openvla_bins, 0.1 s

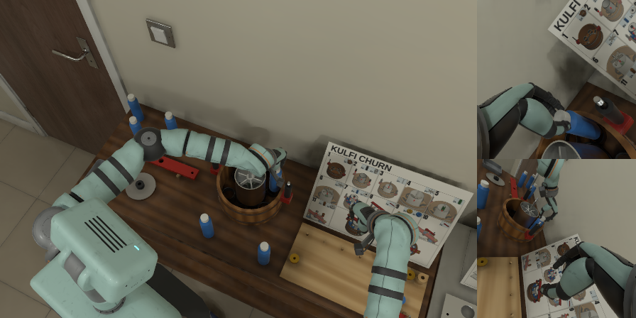R 310 170 1118, 4 50 87, -27 -83 49, 20, tips 13 16 105, 13 62 105, 6 37 62. L 121 28 1329, 3 50 86, -56 72 -40, 17, tips 14 -23 105, 18 -52 105, 3 -53 105. Base. Camera 1352, -4 -50 -86

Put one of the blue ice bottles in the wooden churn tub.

128 128 128 128 128 128 64 128 128 128 128 128 128 128 128 128 128 129 129 128 128 128 8 128 128 128 128 128 128 128 128 128 128 128 128
